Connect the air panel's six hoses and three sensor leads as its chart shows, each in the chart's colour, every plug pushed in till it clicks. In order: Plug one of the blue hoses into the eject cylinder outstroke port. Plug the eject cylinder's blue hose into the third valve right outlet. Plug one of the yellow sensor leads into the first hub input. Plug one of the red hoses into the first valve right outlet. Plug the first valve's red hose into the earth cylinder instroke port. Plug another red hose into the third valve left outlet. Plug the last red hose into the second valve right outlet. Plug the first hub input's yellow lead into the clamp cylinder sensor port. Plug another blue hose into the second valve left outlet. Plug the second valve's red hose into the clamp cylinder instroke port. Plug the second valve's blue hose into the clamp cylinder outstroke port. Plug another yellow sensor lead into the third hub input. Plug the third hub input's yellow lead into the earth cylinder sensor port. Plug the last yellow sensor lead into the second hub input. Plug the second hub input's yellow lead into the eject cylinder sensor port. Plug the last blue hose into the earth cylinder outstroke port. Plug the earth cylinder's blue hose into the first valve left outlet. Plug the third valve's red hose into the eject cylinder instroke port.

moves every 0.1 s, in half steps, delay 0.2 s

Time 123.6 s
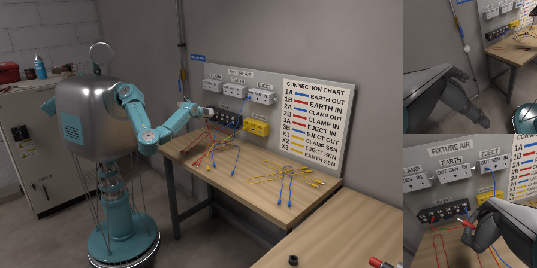C525 R497643615491561578600503509002t518534606i519557608m506545562e434635520 L321646716521591464413500450096t515512623i521394624m504394625e248637676

R545452489507538501500t501506497i501493496
R545452489508538499500t501507497
R545452489508538499500t501508496i502492495
R545452489506540499500t501509496i502491495
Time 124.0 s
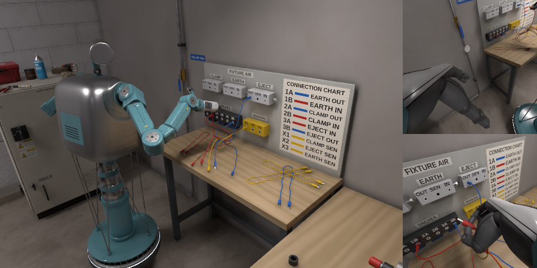C525 R508633613512557581598504482002t518534606i519557608m506545562e441637524 L321646716521591464413500450096t515512623i521394624m504394625e248637676

R545450489505540498500
R546452491507538497500t501510496i501490495e552466519
R546452491507538497500
R545452493505538496500
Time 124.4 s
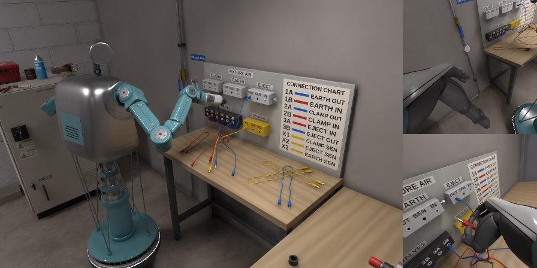C525 R519622610536552577590504456001t518535606i519556607m506545562e451633529 L321646716521591464413500450096t515512623i521394624m504394625e248637676

R544454496505538496500
R539464509505532498500
R532474523505528498500
R522488545504522498500
